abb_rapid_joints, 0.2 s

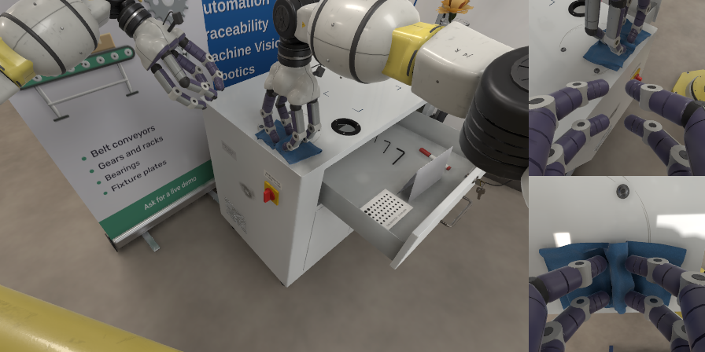R joints 100 -14 -104 38 -71 87 -5, 826 148 874, 0 0 -100, -57 -82 0, 25, tips 30 -26 233, 29 24 233, -29 24 232, -29 -25 233. L joints 81 49 -64 68 -60 90 -159, 828 399 981, 1 -70 -71, -100 -1 0, 22, tips 30 24 234, 29 -24 235, -29 -24 235, -29 24 235. Torso joints 531. Camera 149 23 1398, 67 20 -71, 29 -96 0
T_ROB_R: MoveAbsJ [99.7,-14.4,-104.1,37.6,-71.3,87.4,-4.8], vmax, fine, tool0;
T_ROB_R: g_MoveTo 24.9;
T_ROB_R: Set_thumb [29.7,-26.3,233.3];
T_ROB_R: Set_index [29.5,24.2,233.2];
T_ROB_R: Set_middle [-29.5,23.6,232.4];
T_ROB_R: Set_ring [-29.5,-24.5,233.3];
T_ROB_L: MoveAbsJ [81.0,49.5,-64.2,67.8,-60.4,89.8,-158.5], vmax, fine, tool0;
T_ROB_L: g_MoveTo 22.0;
T_ROB_L: Set_thumb [29.7,23.7,234.2];
T_ROB_L: Set_index [29.5,-23.9,234.6];
T_ROB_L: Set_middle [-29.5,-23.7,234.6];
T_ROB_L: Set_ring [-29.5,24.2,234.6];
Set_torso [530.9];

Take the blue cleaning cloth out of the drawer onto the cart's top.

T_ROB_R: MoveAbsJ [99.6,-14.6,-104.1,37.4,-71.4,87.4,-4.9], vmax, fine, tool0;
T_ROB_R: g_MoveTo 28.3;
T_ROB_R: Set_thumb [29.7,-28.2,234.4];
T_ROB_R: Set_index [29.5,26.8,234.2];
T_ROB_R: Set_middle [-29.5,28.3,234.5];
T_ROB_R: Set_ring [-29.5,-26.7,234.2];
T_ROB_L: MoveAbsJ [81.0,49.5,-64.2,67.7,-60.4,89.8,-158.6], vmax, fine, tool0;
T_ROB_L: g_MoveTo 22.2;
T_ROB_L: Set_thumb [29.7,23.8,234.2];
T_ROB_L: Set_index [29.5,-24.2,234.2];
T_ROB_L: Set_middle [-29.5,-24.5,234.8];
T_ROB_L: Set_ring [-29.5,24.1,234.7];
